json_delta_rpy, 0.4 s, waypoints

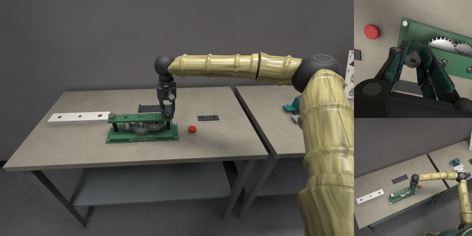R 767 -140 137, 1 -1 -100, 22 97 -1, 27. Base. Head -14 40. Camera 133 -22 646, 74 -19 -65, -25 -97 0

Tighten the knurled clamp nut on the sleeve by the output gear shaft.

{"arm": {"position": {"x": -0.8, "y": -0.7, "z": -0.4}, "rotation": {"roll": 0.5, "pitch": 0.2, "yaw": -47.4}, "grip": 0.00}, "head": {"pan": 0.1, "tilt": 0.0}}
